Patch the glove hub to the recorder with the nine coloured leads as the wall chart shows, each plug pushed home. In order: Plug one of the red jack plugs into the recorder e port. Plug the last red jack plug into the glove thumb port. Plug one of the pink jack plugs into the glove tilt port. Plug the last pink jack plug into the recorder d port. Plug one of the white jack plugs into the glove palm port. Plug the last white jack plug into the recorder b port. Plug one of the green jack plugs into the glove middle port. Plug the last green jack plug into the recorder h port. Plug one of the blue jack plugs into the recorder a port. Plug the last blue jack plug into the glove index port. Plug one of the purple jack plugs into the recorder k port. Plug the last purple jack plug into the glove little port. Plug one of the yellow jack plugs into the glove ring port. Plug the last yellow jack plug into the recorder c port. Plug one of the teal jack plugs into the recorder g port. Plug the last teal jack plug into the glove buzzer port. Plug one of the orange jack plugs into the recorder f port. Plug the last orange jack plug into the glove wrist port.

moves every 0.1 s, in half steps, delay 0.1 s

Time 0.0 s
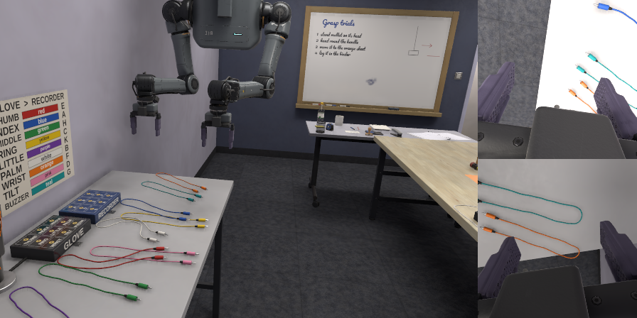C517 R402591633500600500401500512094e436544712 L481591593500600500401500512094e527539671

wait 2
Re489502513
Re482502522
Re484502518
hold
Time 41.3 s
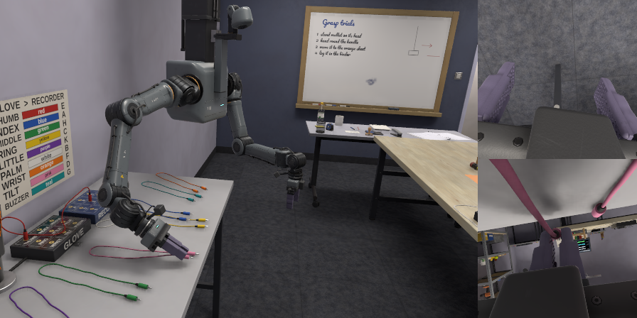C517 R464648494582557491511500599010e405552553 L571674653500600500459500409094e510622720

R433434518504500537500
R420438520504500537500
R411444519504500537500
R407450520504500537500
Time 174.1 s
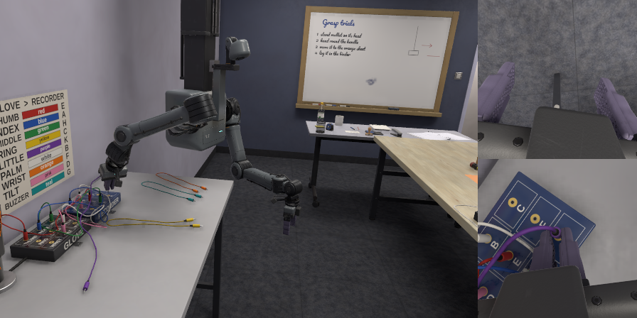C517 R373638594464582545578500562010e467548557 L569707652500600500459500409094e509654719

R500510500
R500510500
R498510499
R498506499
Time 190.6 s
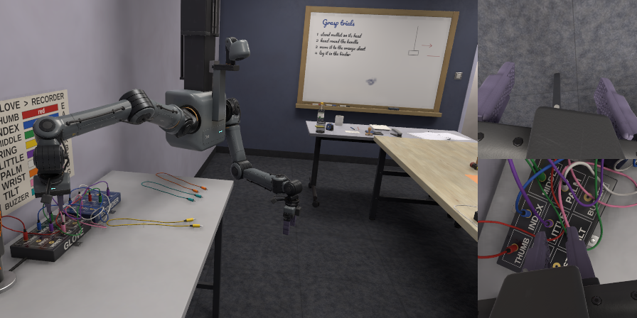C517 R360624515480591537589500546022e415549554 L569707652500600500459500409094e509655719

R571458513476478484500e606436516
R577468517476478484506e598446522
R577478521478476484500e589462523
R581488523480476483500e577464528
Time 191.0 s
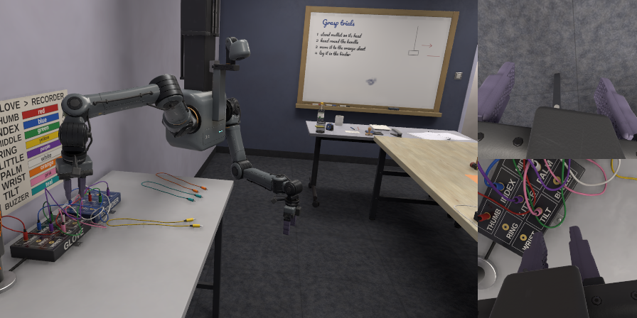C517 R376616518486598517579500561028e439535556 L569707652500600500459500409094e509655719

R582496525481478481500e563466532
R584500526482478479503e552464534
R583506528482478479500e542468533
R583510528482478477500e530462537
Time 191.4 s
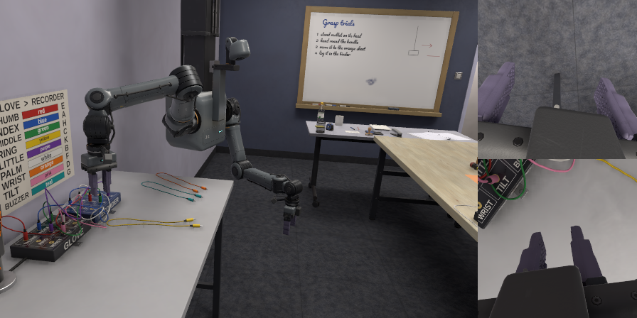C517 R395615524499600500567500574031e454528563 L569707652500600500459500409094e509655719

R582514527484478478500e515460539
R583516530485476476500e511470531
R581518529485476476500e505478523
R581522529487478475500e489468526
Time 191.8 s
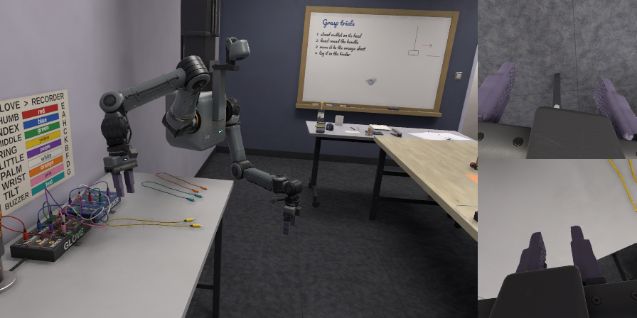C517 R411618529515598490554500584031e460520571 L569707652500600500459500409094e509655719

R580524531489478475500e479472520
R580526533489478475500e482486509
R578528532490478473500
R578530532491476472500
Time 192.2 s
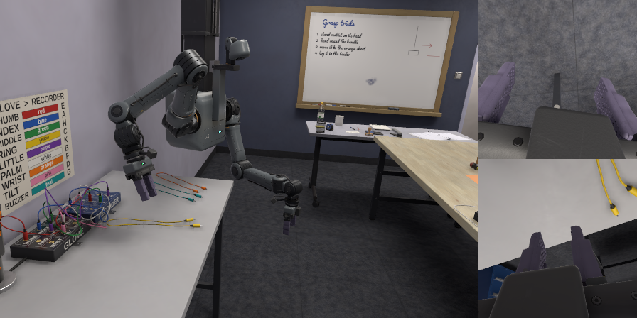C517 R431624537538591485537500593031e457515575 L569707652500600500459500409094e509655719

R576532532491476472500e456500487
R576534532492478472500e441498487
R573536533494478473500e445514475
R571540534496478473500e451532463
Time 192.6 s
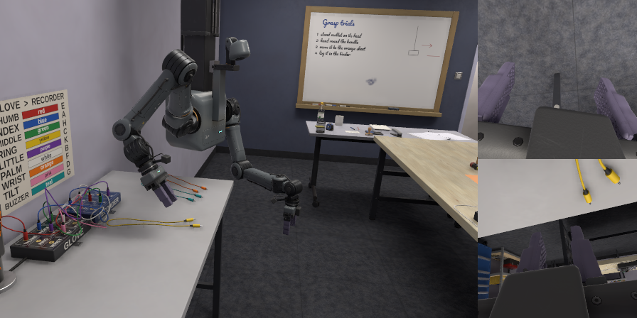C517 R448631544559580488520500598031e448516572 L569707652500600500459500409094e509655719

R567544533497478472500
R564544530497476472500
R551544525498478474500
R535540520499482477500
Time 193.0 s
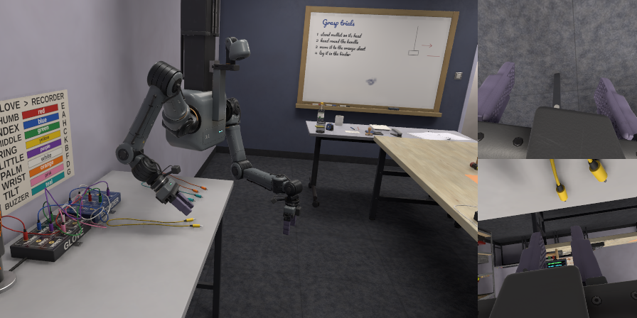C517 R463641551576565498502500600031e437525563 L569707652500600500459500409094e509655719

R520532511501488485500
R509522505501494492500
hold
R500502500
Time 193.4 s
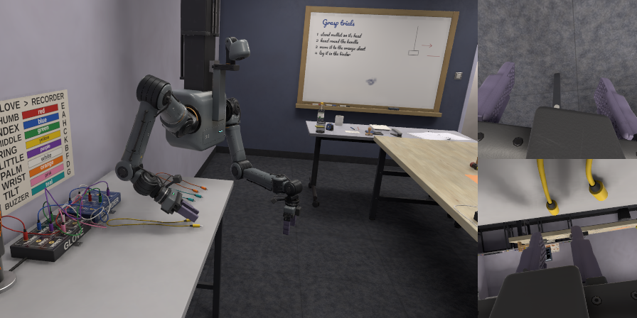C517 R467647553582557504495500600031e429536556 L569707652500600500459500409094e509655719

hold
hold
R500508500502500501494
R497518501
R497526501
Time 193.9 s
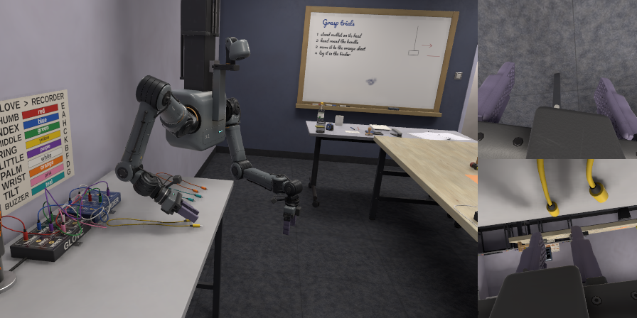C517 R467648553582557505495500600031e429537556 L569707652500600500459500409094e509655719

R500530500
R500524500
R500514500499500502500
R500506500
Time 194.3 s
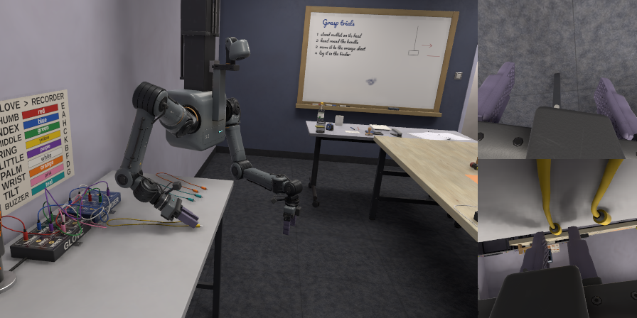C517 R467653553582557505495499600025e426542554 L569707652500600500459500409094e509655719

hold
hold
R500500500500500500474
hold
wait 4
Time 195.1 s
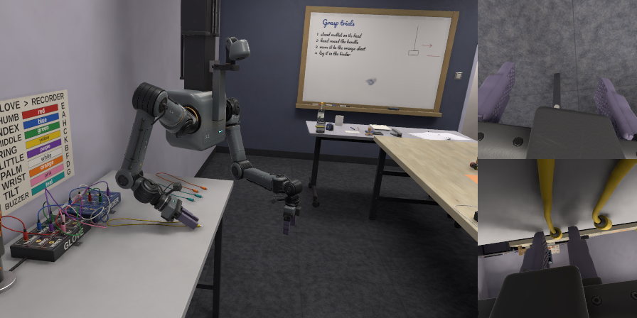C517 R467654553582558505494500600025e426542554 L569707652500600500459500409094e509655719

hold
hold
hold
hold
R496486499499502502500
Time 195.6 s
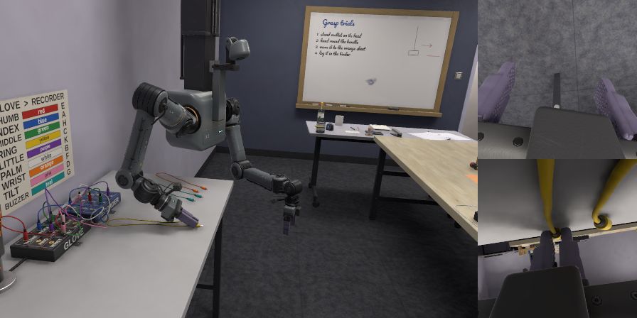C517 R467654553582558505495500600010e426542554 L569707652500600500459500409094e509655719

R491468495499502508500
R475448485500504519500
R455432477499508527500
R437430468499508534500
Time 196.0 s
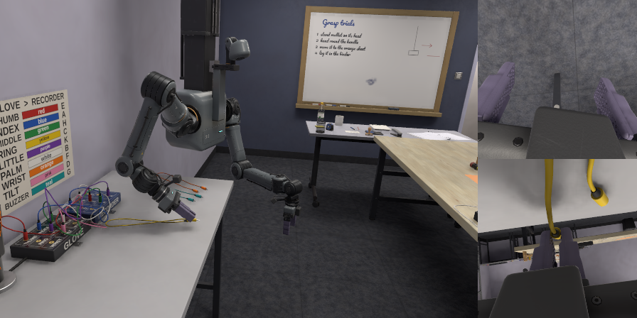C517 R462646551575566502498500600010e433534557 L569707652500600500459500409094e509655719

R424436462501508534500e557432557
R415444459501510534500e545450549
R411450458501510534500e540466537
R408456454503508535500e535478527
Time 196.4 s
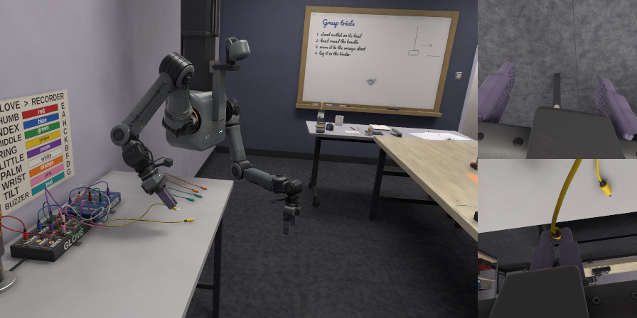C517 R445632543556583497505500600010e446518569 L569707652500600500459500409094e509655719

R406460454503508537500e528490518
R404464453503510537500
R402466453503510535500
R399472454505510535500
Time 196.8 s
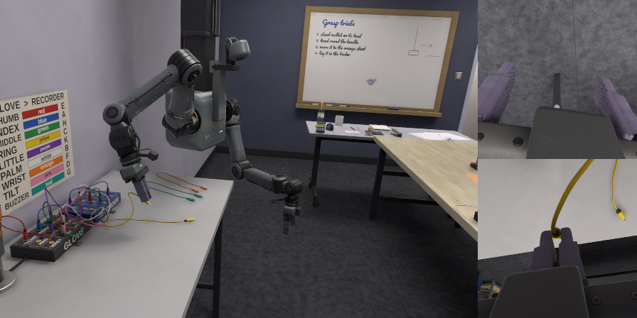C517 R424623533531595496512500599010e452515574 L569707652500600500459500409094e509655719

R399474454505510535500
R399478454506508534500
R396482453506508534500
R396488453505510535500
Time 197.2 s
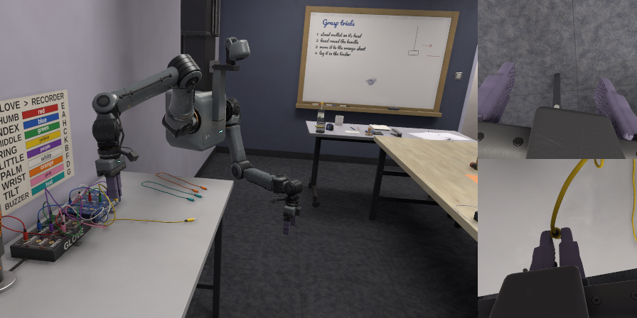C517 R401617522506600500519499598010e453519570 L569707652500600500459500409094e509655719

R396492453507510536500e484536467
R398500453508510534500
R398508453508508534500
R399518456509508535500
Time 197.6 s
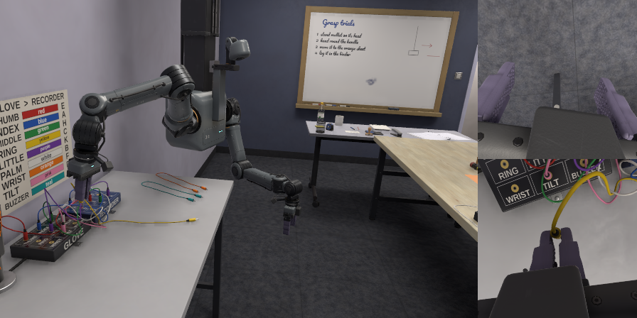C517 R378616512480598506527499596010e448528562 L569707652500600500459500409094e509655719

R403532457509510535500
R413550463509510535500
R426566469510508533500
R450572479508506526500
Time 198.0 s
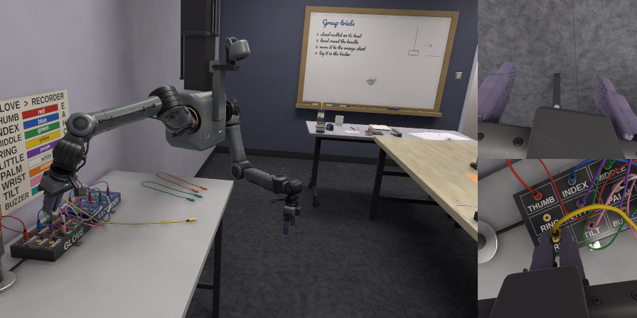C517 R360623504459590515533499594010e440544552 L569707652500600500459500409094e509655719

R472568491506504519500
R489552496
R496534499
R500516500
